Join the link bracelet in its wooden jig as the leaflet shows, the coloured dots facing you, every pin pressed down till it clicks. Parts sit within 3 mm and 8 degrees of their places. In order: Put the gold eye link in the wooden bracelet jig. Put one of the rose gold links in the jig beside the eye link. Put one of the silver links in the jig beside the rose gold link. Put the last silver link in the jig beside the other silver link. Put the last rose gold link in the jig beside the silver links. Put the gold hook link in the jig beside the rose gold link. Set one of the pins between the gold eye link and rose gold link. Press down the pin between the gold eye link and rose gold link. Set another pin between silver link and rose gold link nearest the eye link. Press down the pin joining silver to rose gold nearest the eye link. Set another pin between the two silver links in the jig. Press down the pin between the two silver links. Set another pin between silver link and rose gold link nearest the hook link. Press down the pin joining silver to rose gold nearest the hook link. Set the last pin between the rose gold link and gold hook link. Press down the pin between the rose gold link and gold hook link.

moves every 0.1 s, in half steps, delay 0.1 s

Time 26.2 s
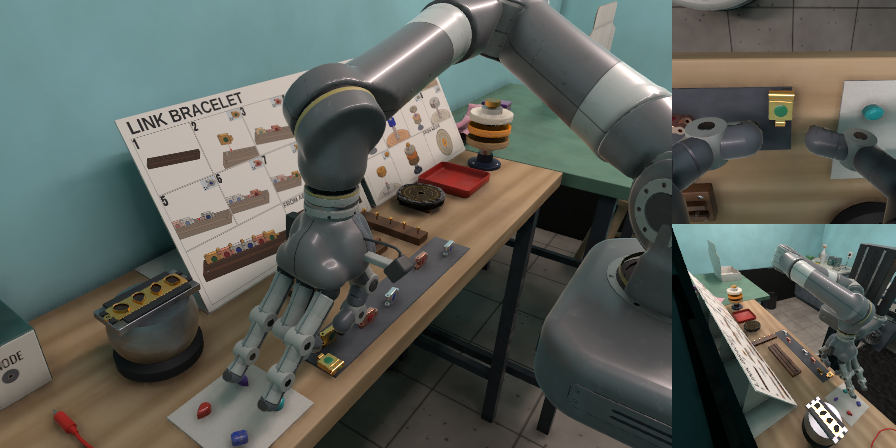C528 R496607371497600496433495426030t500472658i530624657m500526660r470621660e561523449

R500450500502562498500e505480493
R500456500500576498500r500503497e503486494
R500468502500580498500e501488494
R500490500500580498500e494494495
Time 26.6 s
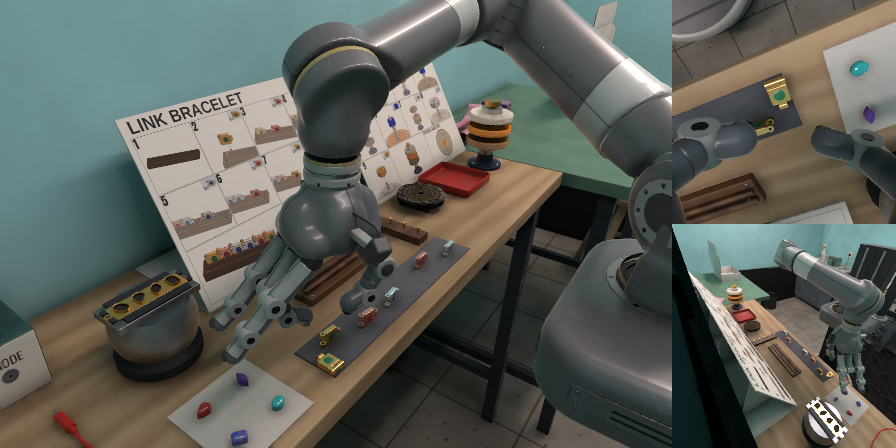C528 R496597371496600498408496462038t500469658i530624657m500530660r470621661e562519447

R500522500500582498500r500503497e486512500
R500544502500582498500e481524504
R500548500498580498500r500503497e481530506
R500544500498574498500r500503497e483530506
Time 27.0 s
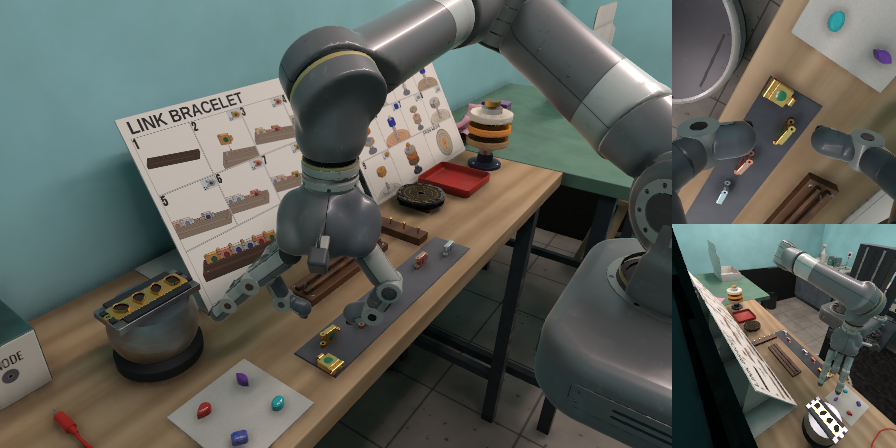C528 R496600371497600501403497524038t500468658i530624657m500530660r470619662e559521447

R500538500500558500500r500503497e487526505
R502528500500538500500r500503497e492520503
R502514500500516500500r500504497
hold
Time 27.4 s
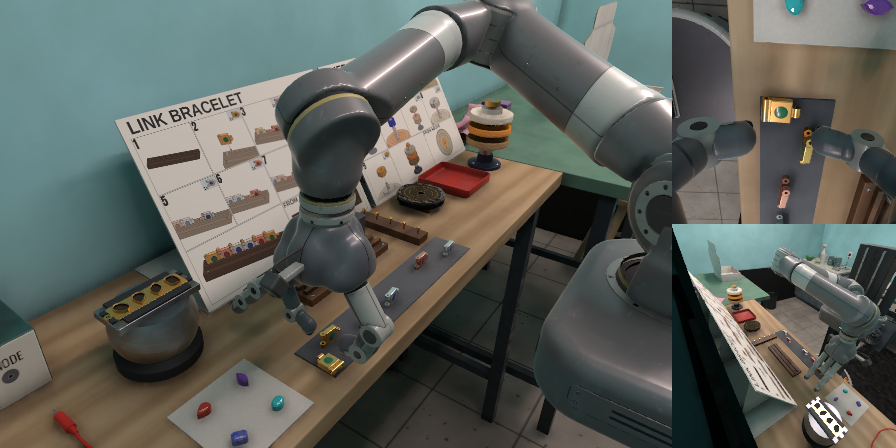C528 R496608371499600501423498564038t500468658i530624657m500530660r470616664e556526448

R500500500500500500500
Rr500505496
R500504500r500505496
R502516500r500504496
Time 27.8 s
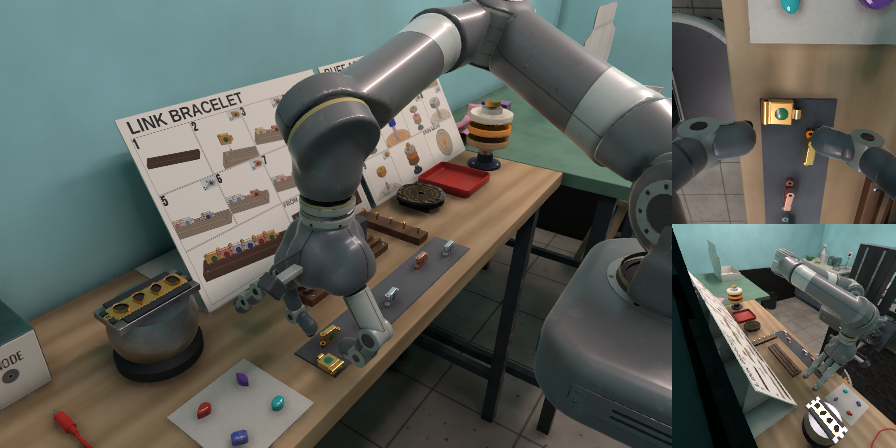C528 R496609371499600501424499565038t500468658i530624657m500530660r470621661e556527448

R502526500
R500530500r500503497
R500528498500500502500r500503497
R500522500
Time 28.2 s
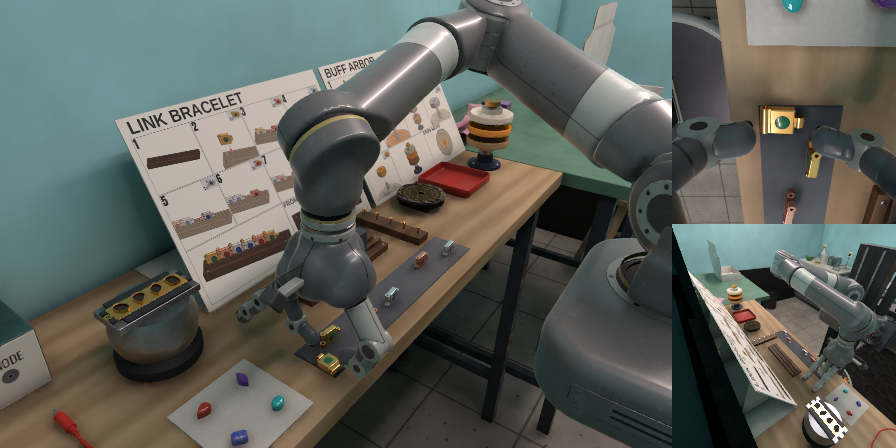C528 R496614371499600501424499565038t500468658i530624657m500530660r470621660e555529449

R500512500r500505496
hold
Rr500503497
hold
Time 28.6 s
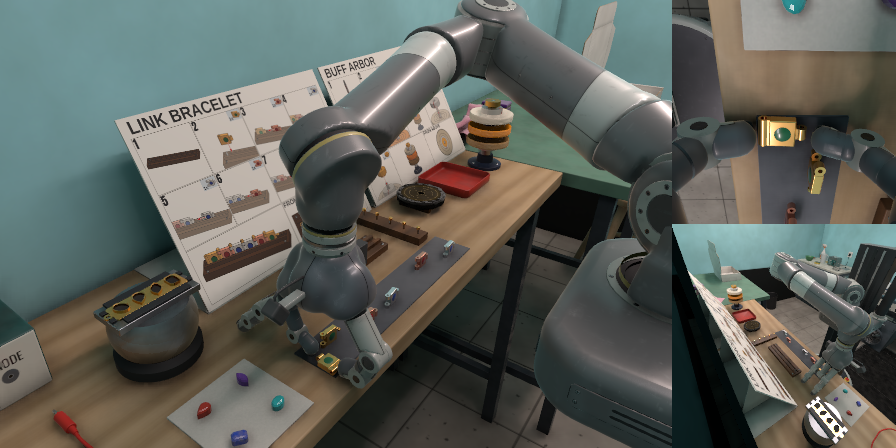C528 R496617371498600501424498565038t500468658i530624657m500530660r470624657e555530449

hold
Rt500505500m500495500
hold
Rt500505500m500495500
Rt500503500m500495500
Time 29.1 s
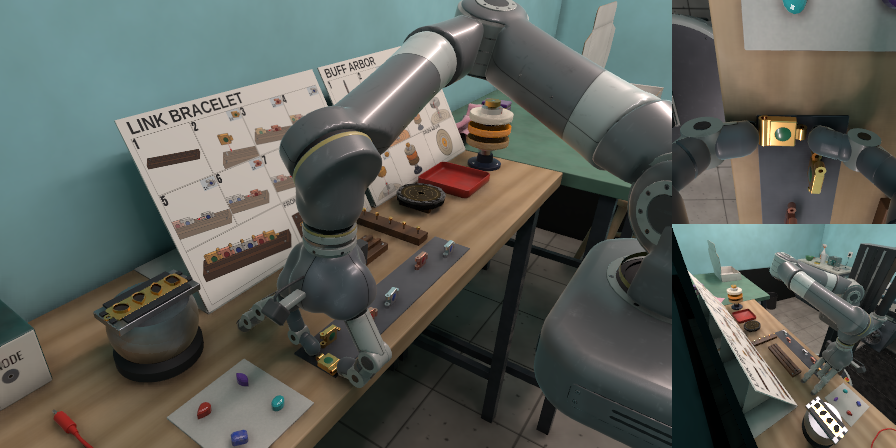C528 R496617371498600501424498565032t500471658i530624657m500526660r470625657e555530449

Rt500503500m500495500
Rt500498500m500499500
Rt500500498i500497503m500497498r500496503
R500502500t500501498i500493506m500496497r500493506
Rt500503498i500493506m500495498r500492506
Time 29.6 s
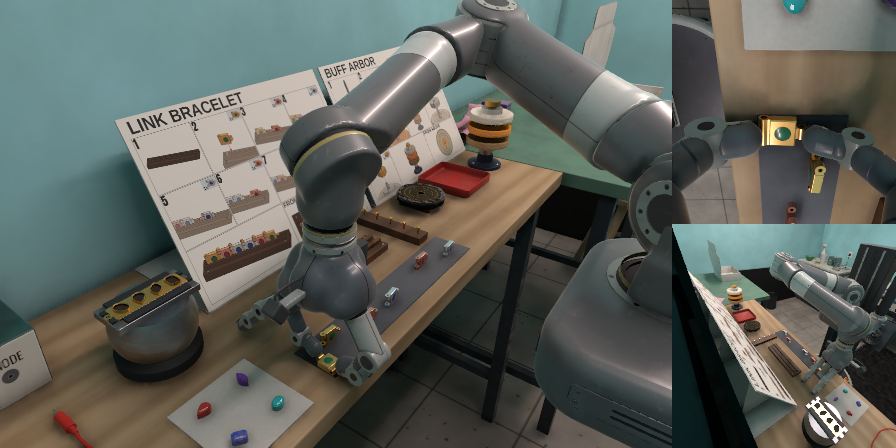C528 R496617371498600501424498565028t500472658i530624657m500524660r470625657e555530449

Ri500492506r500492506
Rt500503499i500492506r500492506
Ri500492506r500492505
Ri500492505r500492505
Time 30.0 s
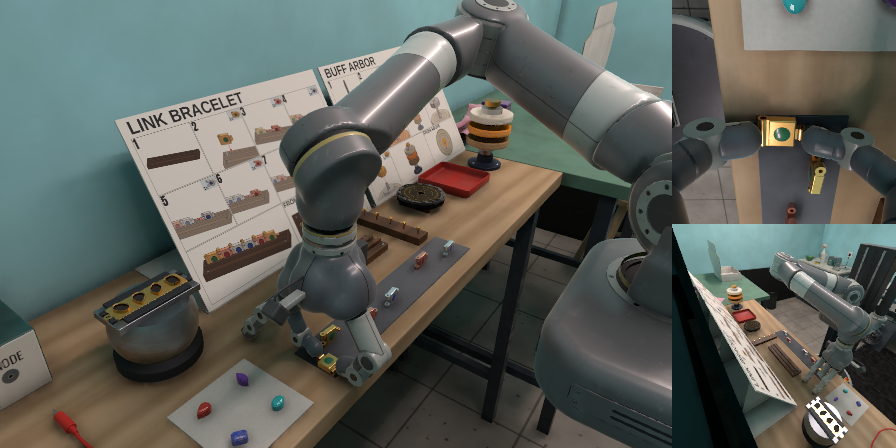C528 R496617371498600501424498565027t500472657i530614665m500523659r470614665e555530449

Ri500494504r500492505
hold
Ri500495503r500493504
Ri500496502r500493504
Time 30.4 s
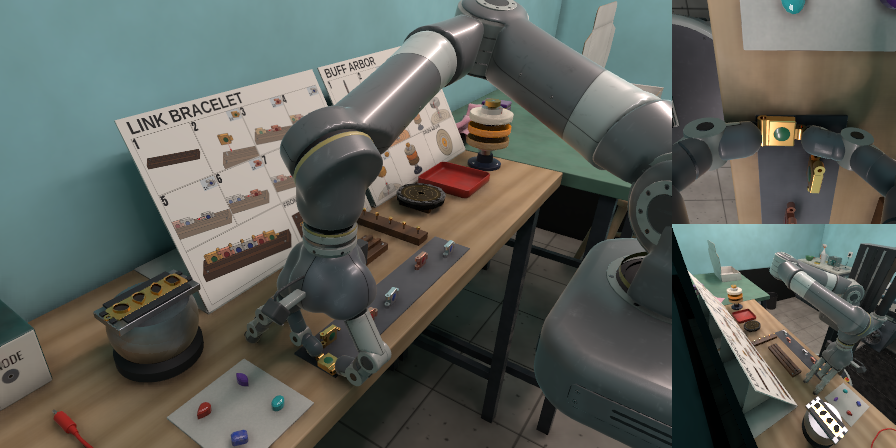C528 R496617371498600501424497565027t500472657i530609669m500523660r470608669e555530449

hold
Ri500496502
R502500500i500495503r500494503
R502496500
R500492500i500495503e502504502
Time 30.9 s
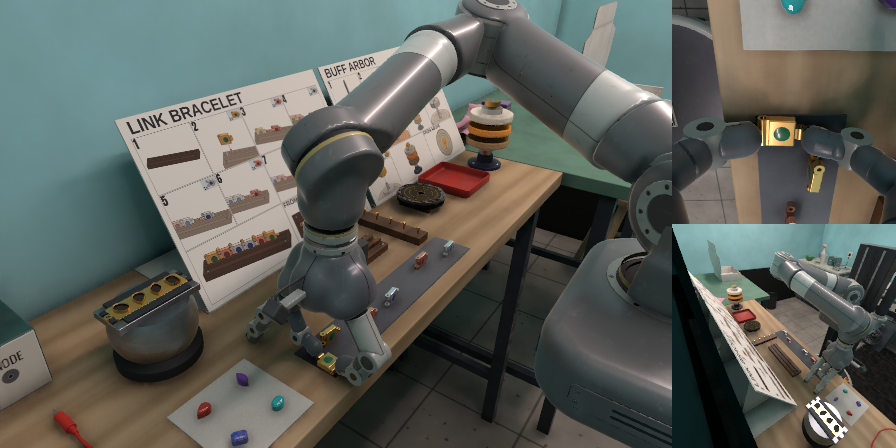C528 R496617371497600502424497565027t500472657i530605671m500523660r470605671e555530449

R500486500e500504500
R500482500
R500478500
R500480500
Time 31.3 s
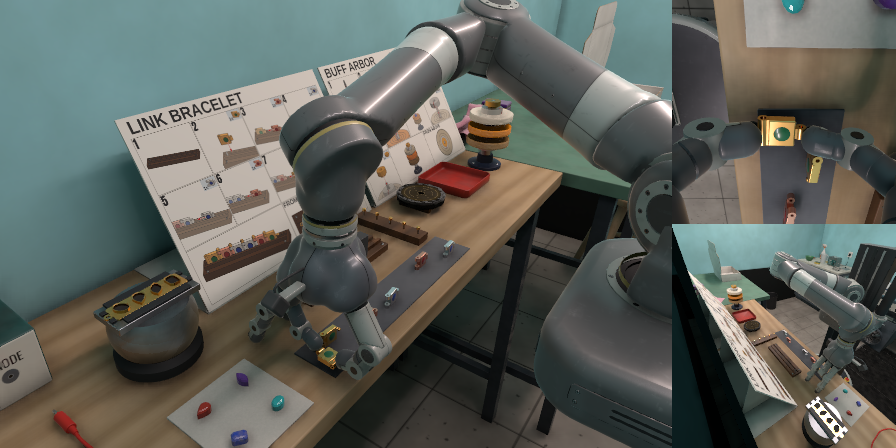C528 R496614371498600501424498565027t500472657i530601674m500523660r470600673e556529449

R500488500
hold
hold
R500480500500492500500
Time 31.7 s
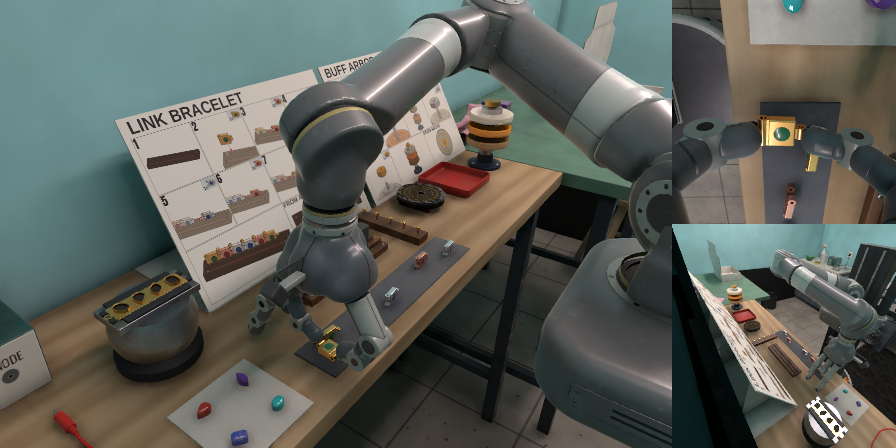C528 R496611371498600501424498565027t500472657i530601674m500523660r470600673e556528449

R502458502498480500500
R504448504496468502500
R505454507496456504500e531488508
R505472507494448503500e529500511
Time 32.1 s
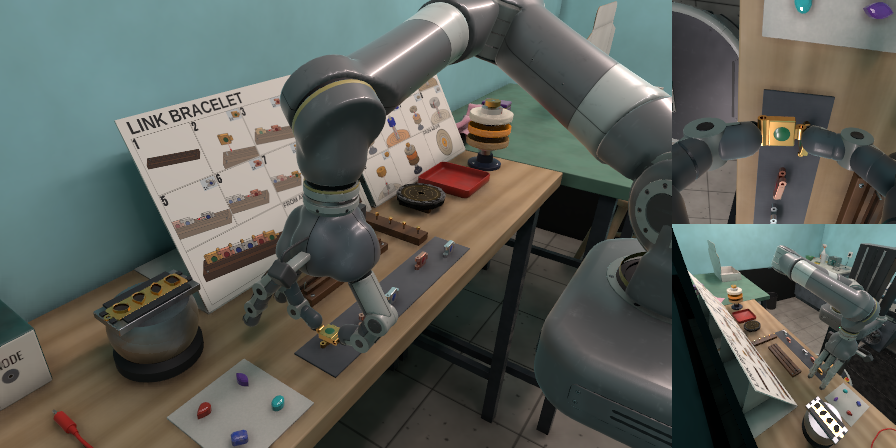C528 R496604372498600499415498553027t500472658i530601674m500523660r470600673e560524449

R505490507494442501500e525508513
R505500507494440501500e519510510
R505500507492440501500
R505500507492442499500
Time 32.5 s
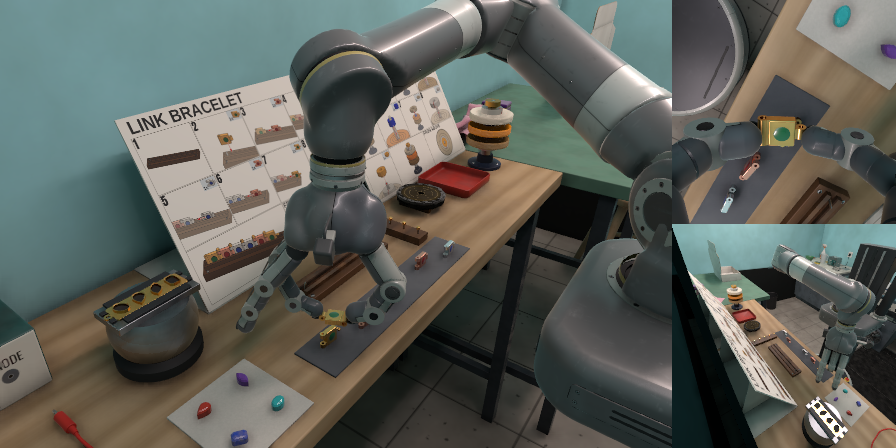C528 R497600373497600493401498513027t500472658i530601674m500523660r470600673e565525451

R505500507492440497500e507510507
R505500507492440497500
R505500507492442497500
R505500507494442497500e492498497
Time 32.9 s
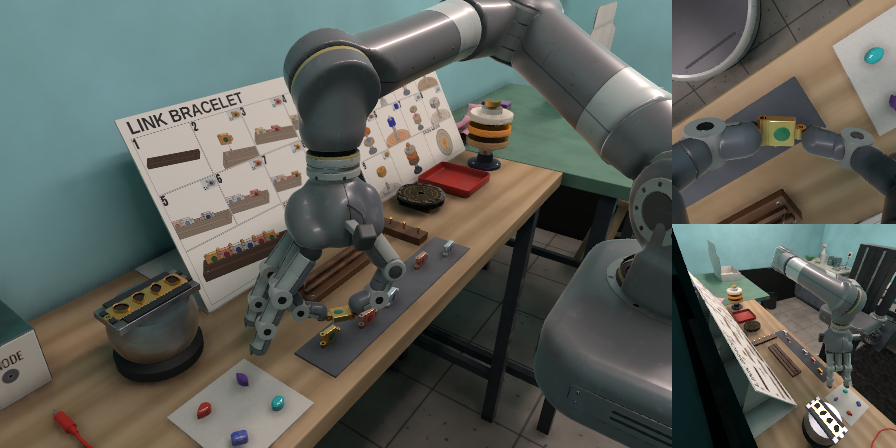C528 R499600374503599487406498467027t500472658i530601674m500523660r470600673e568526452

R503502506494440495500
R503500506494440495500e481492490
R504500504496440496500
R506500505497440494500e474486485
